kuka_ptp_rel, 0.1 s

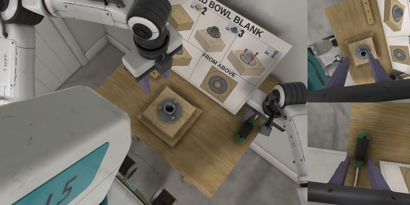R joints 93 32 -94 76 -87 89 -136, 551 -190 830, 0 0 -100, 0 100 0, 47. L joints 127 28 -94 97 125 -99 151, 387 95 1052, -1 0 -100, 99 -17 -1, 53. Torso joints 257. Base. Camera 196 -101 1641, 23 25 -94, 65 -76 -5

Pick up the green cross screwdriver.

R: PTP_REL {A1 -0.17, A2 -0.03, A3 -0.07, A4 0.00, A5 -0.10, A6 -0.18, A7 0.02}
L: PTP_REL {A1 0.21, A2 0.14, A3 -0.28, A4 0.09, A5 0.17, A6 0.26, A7 1.25}
SET_torso({t1 1.2})
